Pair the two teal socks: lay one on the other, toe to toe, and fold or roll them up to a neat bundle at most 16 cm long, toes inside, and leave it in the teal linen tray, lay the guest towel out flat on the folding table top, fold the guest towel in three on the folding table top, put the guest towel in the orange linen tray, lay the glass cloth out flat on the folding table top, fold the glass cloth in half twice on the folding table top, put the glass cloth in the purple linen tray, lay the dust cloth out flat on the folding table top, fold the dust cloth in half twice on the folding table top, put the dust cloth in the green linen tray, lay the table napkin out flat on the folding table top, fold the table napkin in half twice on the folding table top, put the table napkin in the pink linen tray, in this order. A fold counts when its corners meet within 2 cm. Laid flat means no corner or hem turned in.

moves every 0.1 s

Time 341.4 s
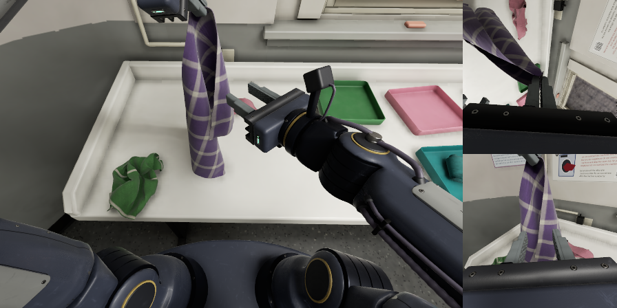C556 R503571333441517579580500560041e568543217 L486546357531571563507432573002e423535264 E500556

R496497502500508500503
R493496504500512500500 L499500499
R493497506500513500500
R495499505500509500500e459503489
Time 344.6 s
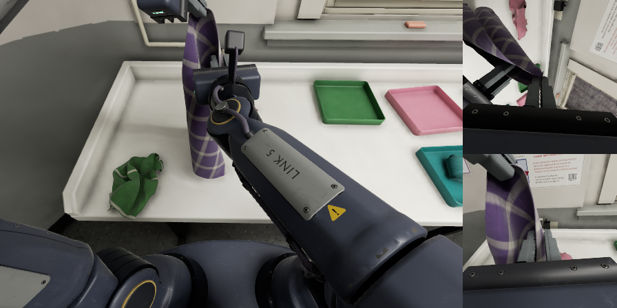C556 R493570357485517597599501515010e536534234 L486546357531571563507432573002e423535263 E500556

hold
hold
hold
hold
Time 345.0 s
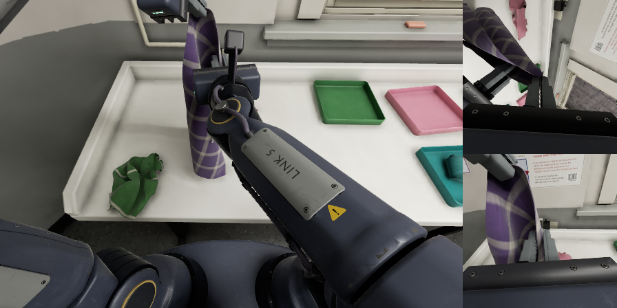C556 R493570357485517597599500515011e536534234 L486546357531571563507432573002e423535263 E500556

hold
R501499498
hold
hold
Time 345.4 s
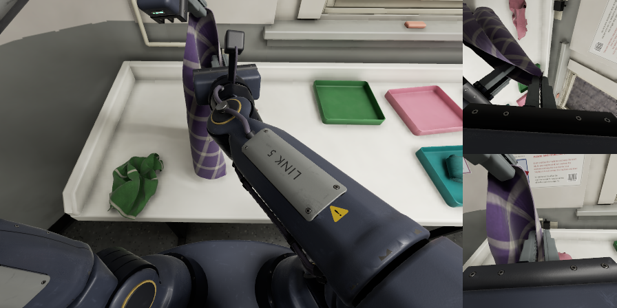C556 R493569357485517597599500516011e537534234 L486546357531571563507432573002e423535263 E500556

hold
hold
hold
hold
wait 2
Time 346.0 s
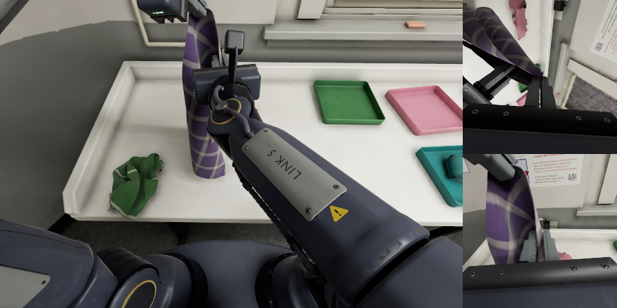C556 R493569357485517597599500515011e537534234 L486546357531571563507432573002e423535263 E500556

R501504498500499500500
R502510496500497500500
R502517495499495500500
R502521494499495500500
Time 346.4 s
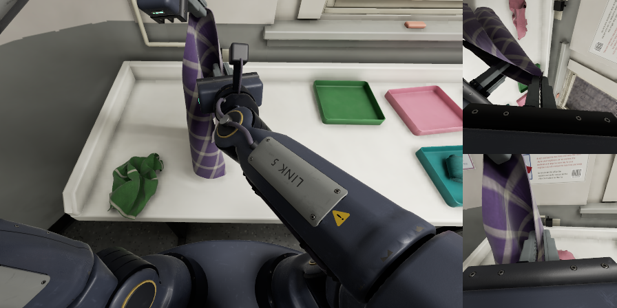C556 R493575356480518596598500520011e539534235 L486546357531571563507432573002e423535263 E500556

R502523494499495500500
R500522493499494500500
R500522493498494499500
R500523493498494499500
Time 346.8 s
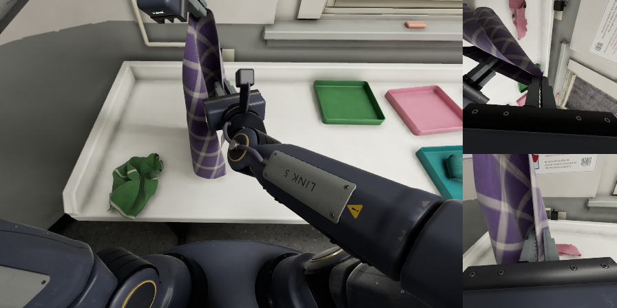C556 R493584353473521594596500528011e547532243 L486546357531571563507432573002e423535263 E500556

R500523493498495499500
R501523493498495500500
R500523493498494500500
R500522494498494500500
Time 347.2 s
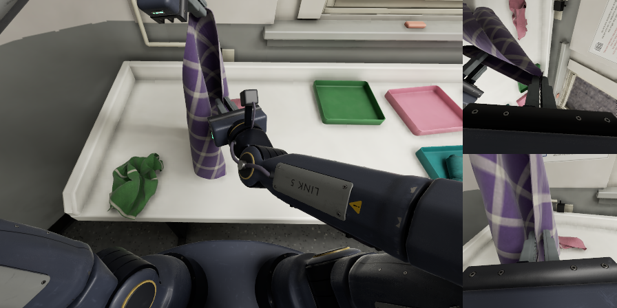C556 R493594351465523591593501536011e551531249 L486546357531571563507432573002e423535263 E500556

R500523495498494499500
R499523495498495499500
R499518495499496499500
R499512496499497500500
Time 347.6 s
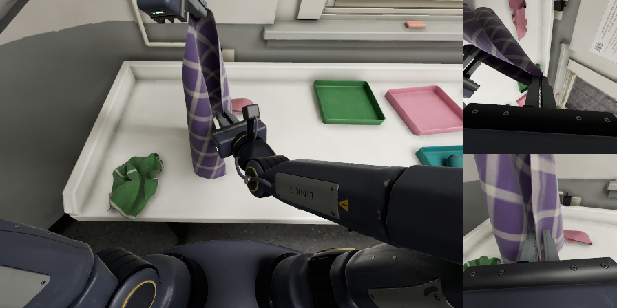C556 R493602349460525588591500541011e549530255 L486546357531571563507432573002e423535263 E500556

R500506497
R501502498500499500500
hold
hold
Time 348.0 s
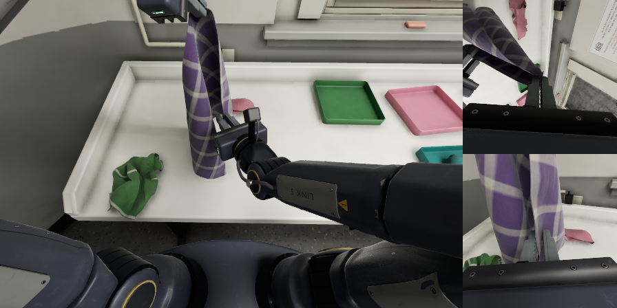C556 R493604349459525587590500543011e549530256 L486546357531571563507432573002e423535263 E500556

hold
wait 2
R500503499
R500507499
R500512498500499500500
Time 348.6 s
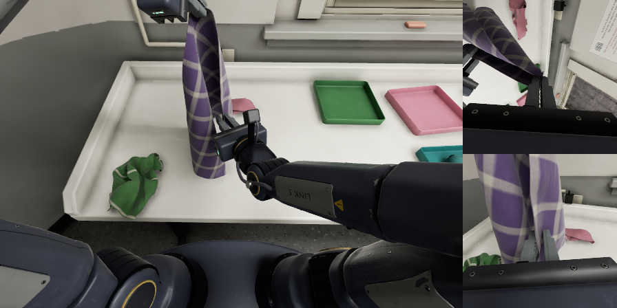C556 R493605349459526587590501543011e547530257 L486546357531571563507432573002e423535263 E500556

R500516497
R500518496500498500500e487502515
R499517496e491502518
R500513497e495502516
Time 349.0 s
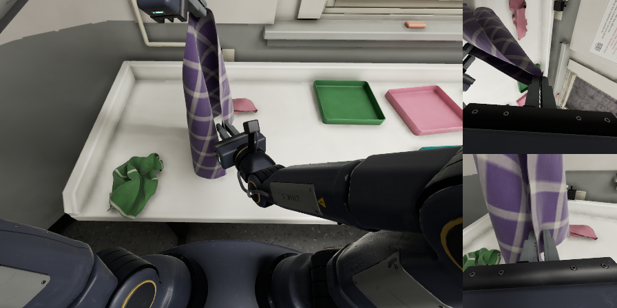C556 R492612348457526586589501545011e543531263 L486546357531571563507432573002e423535263 E500556

R500509498e495501511
Re498500506
R500501498
hold
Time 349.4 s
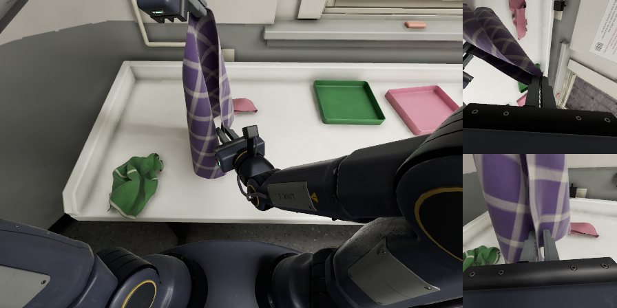C556 R492615347457526586589501545011e541531266 L486546357531571563507432573002e423535263 E500556

hold
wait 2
L501498499
L501496499
L501496499
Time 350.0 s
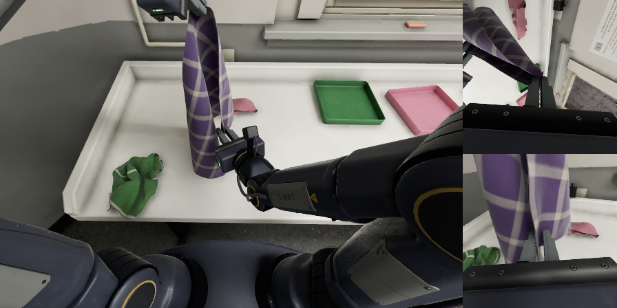C556 R492615347457526586589500545011e541531266 L486546357531571563507432573002e423535264 E500556

L500497498
L500498498
hold
hold
